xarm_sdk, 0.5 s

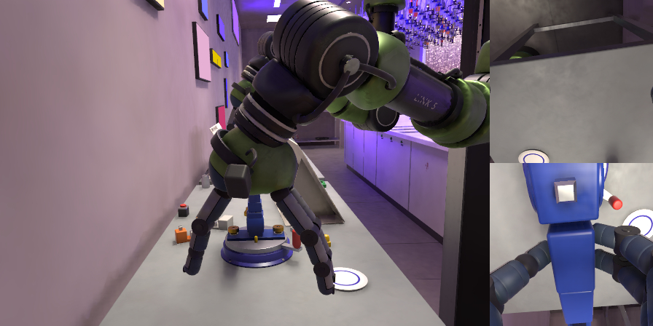R 461 -189 303, -2 4 -100, -97 26 3, 26, tips 0 -21 144, 12 22 146, -12 22 146. L 601 320 233, 0 0 -100, 86 -50 0, 126, tips 0 75 145, 12 -74 147, -12 -74 147. Base. Camera 697 671 415, -24 -95 -18, -97 25 -4
right.set_servo_cartesian([461.0, -188.8, 302.9, 178.1, 2.1, -105.1])
right.set_gripper_position(172)
right.move_thumb(0.0, -20.9, 144.3)
right.move_index(11.5, 21.8, 146.0)
right.move_middle(-11.5, 21.6, 145.9)
left.set_servo_cartesian([601.1, 320.1, 233.2, -179.9, 0.0, 59.8])
left.set_gripper_position(850)
left.move_thumb(0.0, 75.2, 145.4)
left.move_index(11.5, -74.1, 146.5)
left.move_middle(-11.5, -74.1, 146.5)
base.move(0.0, 0.0, 0.0)

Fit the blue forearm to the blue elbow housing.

right.set_servo_cartesian([462.1, -189.1, 294.9, 178.1, 2.1, -105.1])
right.set_gripper_position(74)
right.move_thumb(0.0, 3.5, 134.1)
right.move_index(11.5, -0.5, 137.4)
right.move_middle(-11.5, -0.9, 136.3)
left.set_servo_cartesian([601.1, 319.9, 233.2, -179.9, 0.1, 59.8])
base.move(0.0, 0.1, 0.0)
